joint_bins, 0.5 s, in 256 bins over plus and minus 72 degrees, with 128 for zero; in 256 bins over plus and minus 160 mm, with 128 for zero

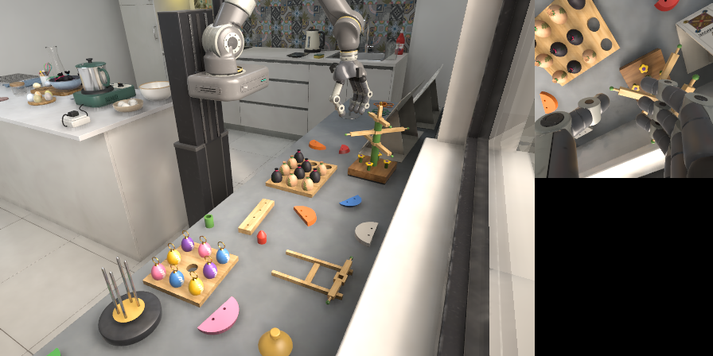R joints -68 34 -54 124 -125 -43 121, 490 161 1070, 9 0 -100, 58 82 5, 41, tips 0 -33 176, 30 31 178, 0 31 179, -30 31 178. Torso joints 922. Base. Camera 840 -1044 1451, -45 76 -48, 87 49 -3

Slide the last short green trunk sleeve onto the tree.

156 123 136 141 133 144 74 68 128 128 128 128 128 128 128 128 128 128 128 128 128 128 128 128
